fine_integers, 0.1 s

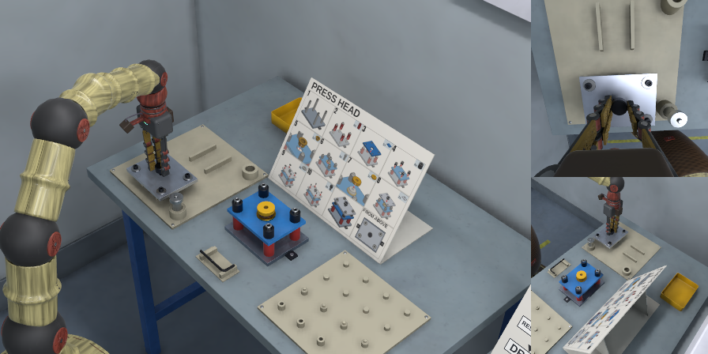R 625 216 72, 0 0 -100, -21 -98 0, 30. Base. Camera -514 -1050 1470, 59 47 -65, 62 -79 -1
62461,21581,7172,31201,-3352,-45,3016,0,0,0

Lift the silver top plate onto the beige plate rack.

62449,21588,6457,31209,-3351,-29,37,-17,-20,0
